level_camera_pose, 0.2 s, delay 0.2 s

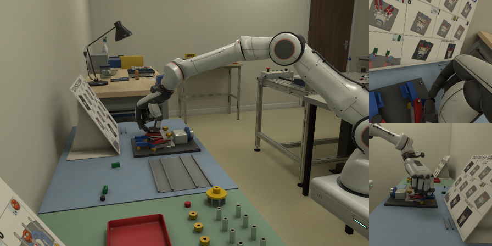R -158 400 1269, -2 100 -2, -79 0 61, 0, tips 25 52 154, 26 81 156, 9 64 89, -15 61 79, -31 59 72. Base. Camera 1264, -1 28 96, 100 2 0
R461600567498600498421500561000t500500500i500500500m500500500r500500500l500500500 B500500500

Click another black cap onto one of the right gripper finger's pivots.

R461599567498600497421500561000t501506497i501493497m500499500r500501500l501499501
